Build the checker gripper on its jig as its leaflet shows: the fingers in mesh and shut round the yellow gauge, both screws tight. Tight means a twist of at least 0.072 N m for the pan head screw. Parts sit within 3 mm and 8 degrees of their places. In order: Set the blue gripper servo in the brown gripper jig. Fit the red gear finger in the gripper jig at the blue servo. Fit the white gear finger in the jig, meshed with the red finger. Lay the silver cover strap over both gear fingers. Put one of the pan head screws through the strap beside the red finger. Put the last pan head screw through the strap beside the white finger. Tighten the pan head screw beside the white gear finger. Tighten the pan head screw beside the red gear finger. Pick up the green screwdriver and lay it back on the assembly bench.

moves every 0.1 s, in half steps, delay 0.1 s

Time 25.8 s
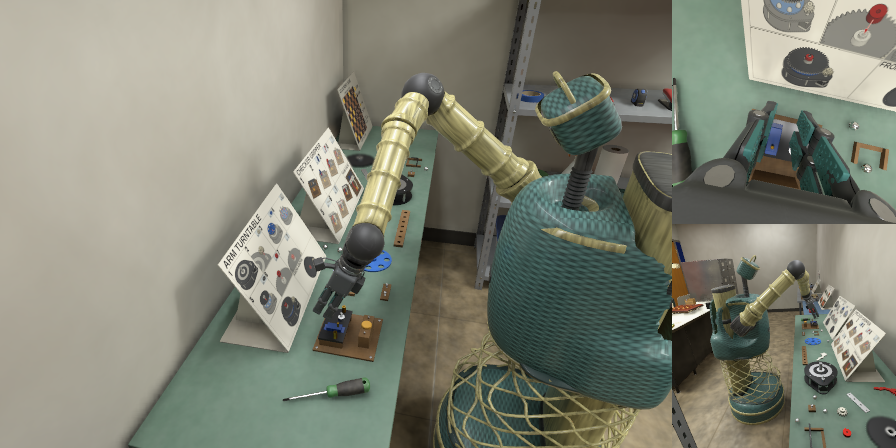C532 R489694464458591506531508595029e561589563

R525474612460526503500e556498658
R526490618462530501500e561508652
R526498618470532497500e564508631
R526500621478536496500e566504608
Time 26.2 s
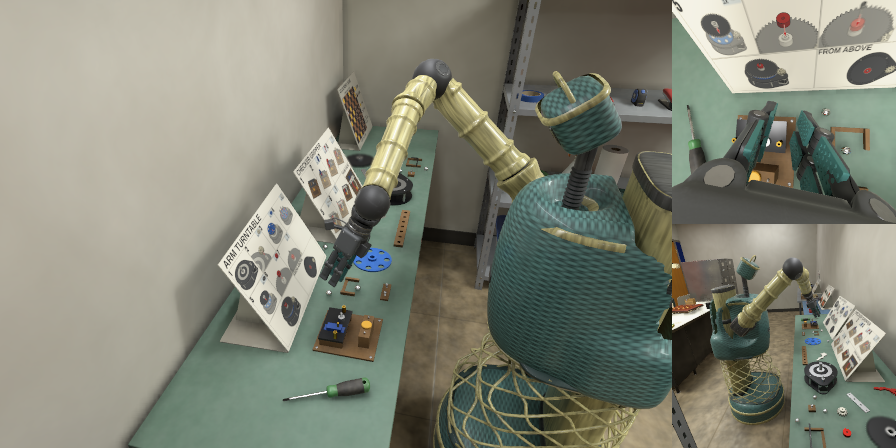C532 R495689488456589489549534580029e574589594

R526500621486540495500e567498586
R526500618489542494500e569498575
R525498619491546496500e571498569
R526498621491546496500e570500566
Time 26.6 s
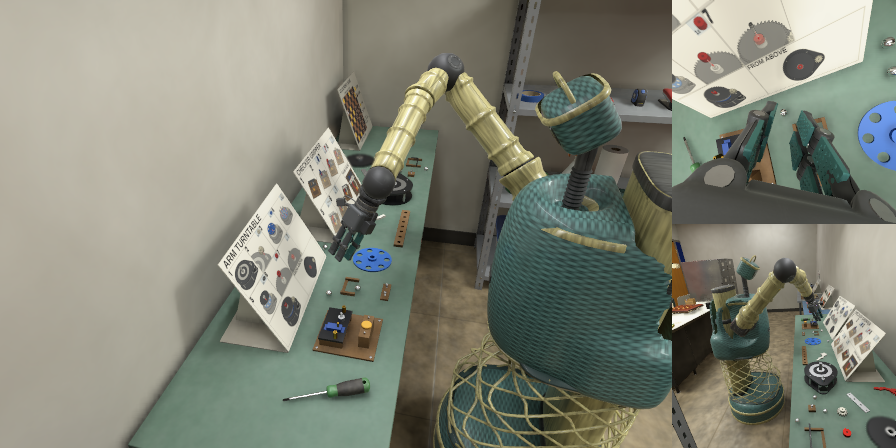C532 R501689514456589491571541558029e589589612

R528500619491546496500e573502563
R525500619490548497500e574506558
R523498618490550497500e575508557
R524498617490550497500e574510554
